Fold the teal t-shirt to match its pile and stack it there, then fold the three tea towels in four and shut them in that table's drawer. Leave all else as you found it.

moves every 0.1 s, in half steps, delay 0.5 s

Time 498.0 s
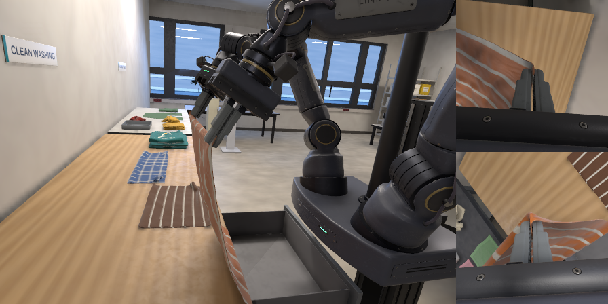C517 R478524432454586476540544580002e559467502 L494524356451587491415450482003e599461346

hold
hold
hold
R490502504 L492502495
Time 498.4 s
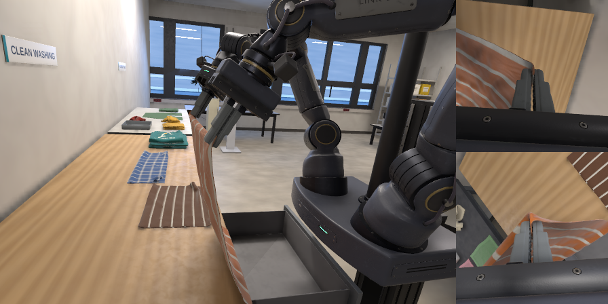C517 R478524432454586476540544580002e559467502 L494524356451586491415450482003e599461345

R481504503 L483504492
R469508500 L472508489
R464510499 L465510489
R463510498 L462512489
R463510498 L465512489
R464512499 L466512488
R464514499 L466514488
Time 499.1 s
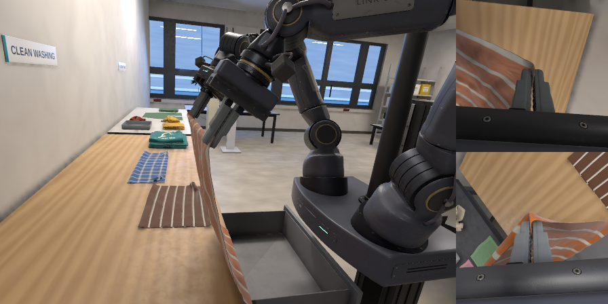C517 R476524431455586476540544580002e556468502 L492524355451587491415450482003e596461346

R466516498 L466518488
R467518500 L465518489
R474516500 L473514491
R482512502 L483510492
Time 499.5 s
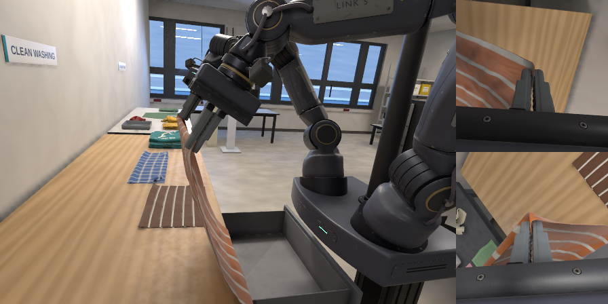C517 R469526430455586476540544580002e550470500 L485527354451587491415450482003e590462346

R490504504
hold
hold
hold
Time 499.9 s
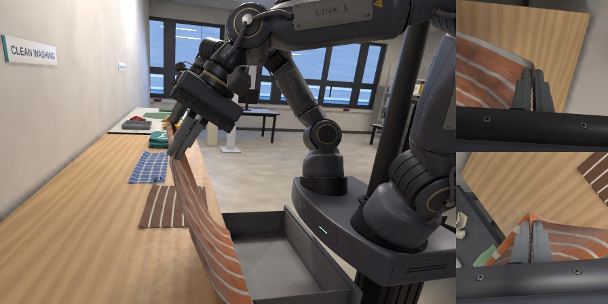C517 R462529428455586476540544580002e544473499 L478530352451587491415450482003e583464346

L500500496
hold
hold
hold
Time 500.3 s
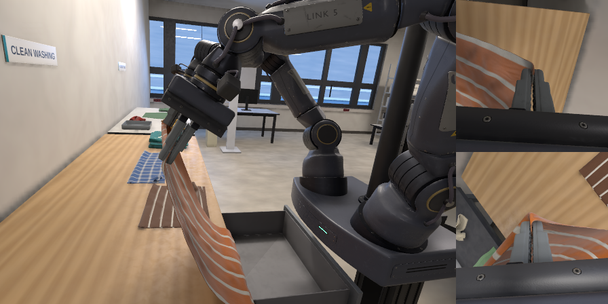C517 R460530428454586476540544580002e542475498 L475531352451587491415450482003e581465346

hold
hold
hold
hold
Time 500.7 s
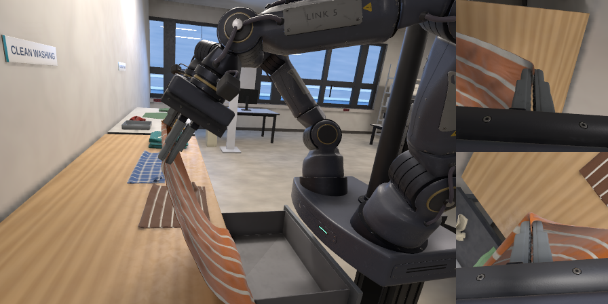C517 R460530428454586476540544580002e542475498 L475531352451587491415450482003e581465346

hold
hold
hold
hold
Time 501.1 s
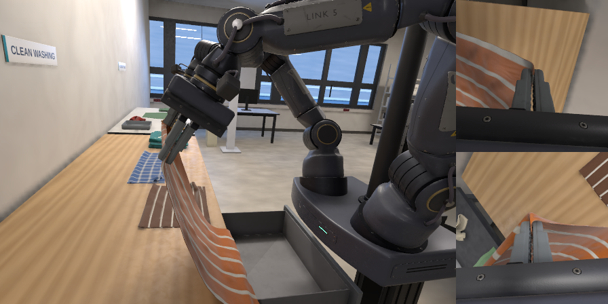C517 R460530428454586476540544580002e542475498 L475531352451587491415450482003e581465346

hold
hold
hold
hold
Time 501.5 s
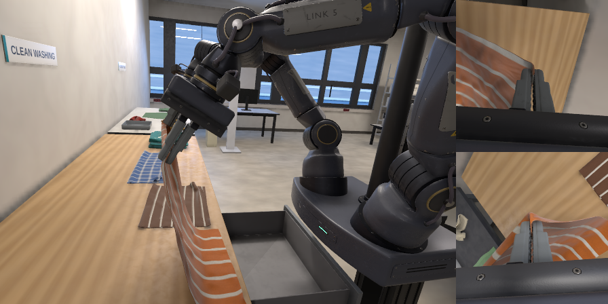C517 R460530428454586476540544580002e542475498 L475531352451587491415450482003e581465346

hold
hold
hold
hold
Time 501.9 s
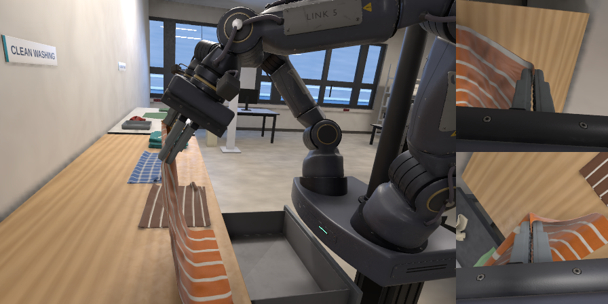C517 R460530428454586476540544580002e542475498 L475531352451587491415450482003e581465346

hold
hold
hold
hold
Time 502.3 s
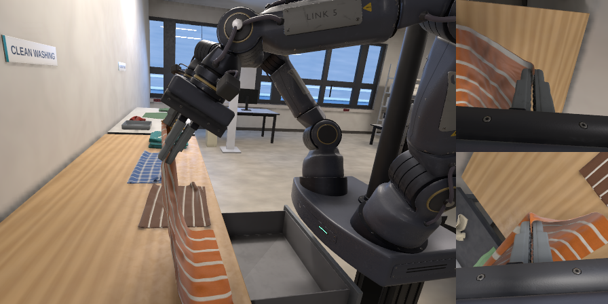C517 R460530428454586476540544580002e542475498 L475531352451587491415450482003e581465346

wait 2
R489502502 L491500494
R477502498 L479500492
R463504498 L466502488
R457502496 L461502487
R458502498 L459502488
R461504499 L462502489
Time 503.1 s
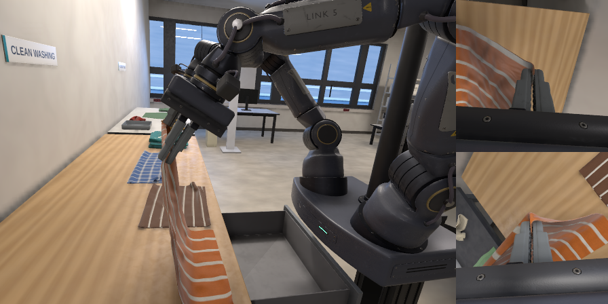C517 R460530428454586476540544580002e542475498 L475531352451586491415450482003e581465346

R464510499 L466506491
R468514499 L471514492
R471524499 L474524493
R472534501 L476534492
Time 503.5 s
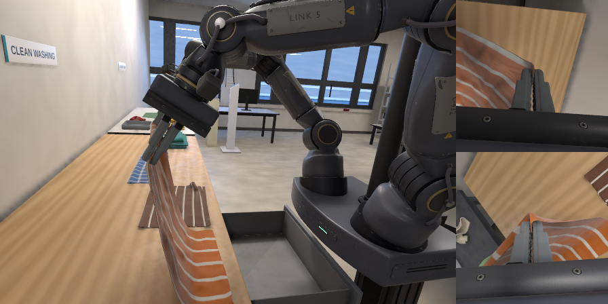C517 R452531426455586476540544580002e536478495 L468531350451587491415450482003e575468346

R475542502 L476542492
R478544502 L476542492
R478544502 L479542492
R478544502 L480542494
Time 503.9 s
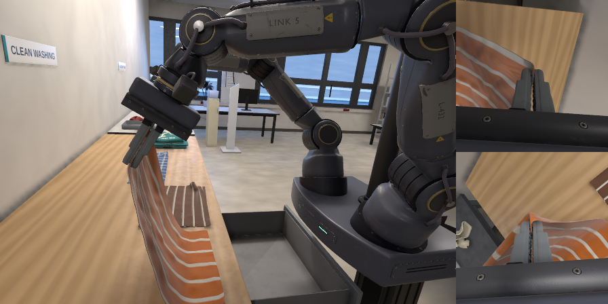C517 R445533425455586476540544580002e531481492 L461533349451587491415450482003e568471346

R479542501 L481542493
R479542501e475530495 L483542492
R482540502 L485542491
R483542504 L486542493
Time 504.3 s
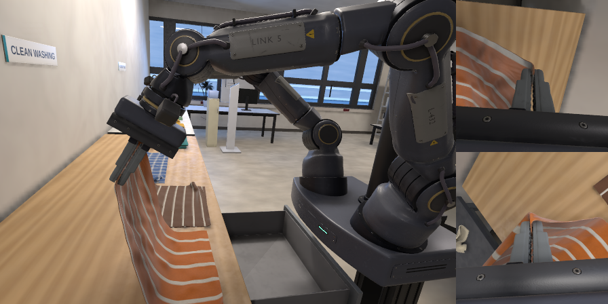C517 R440541424455586476540544580002e527485490 L456542348451587491415450482003e563475346

R485542502 L487544494
R485544502 L488540493
R489542505 L490540495
R493546504 L491540494
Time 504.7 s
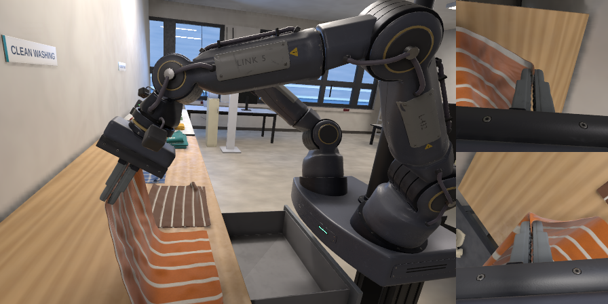C517 R436550423455586476540544580002e522490489 L452550347451587491415450482003e557479346

R493546504 L494542494
R493544504 L497542495
R494534506 L500534496
R499524506 L500524496
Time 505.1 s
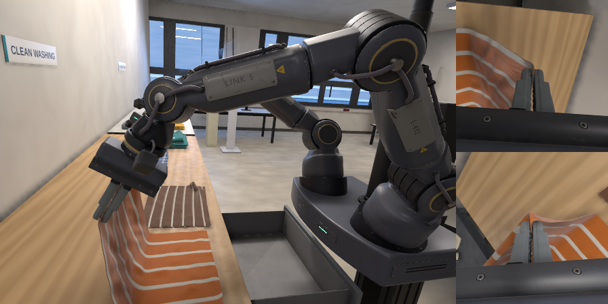C517 R433558422455586476540544580002e519495488 L449558346451587491415450482003e553483346

R502512506 L501512494
L501506494
hold
hold
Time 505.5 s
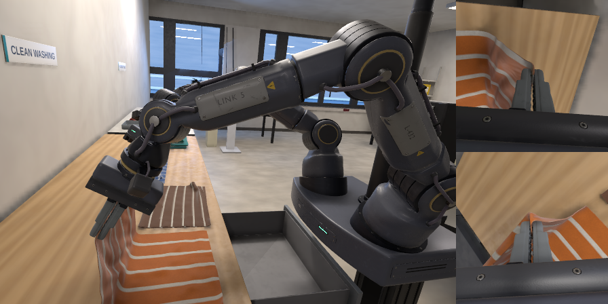C517 R431567422454586476540544580002e517498487 L447567346451587491415450482003e550486346

hold
hold
hold
hold
hold
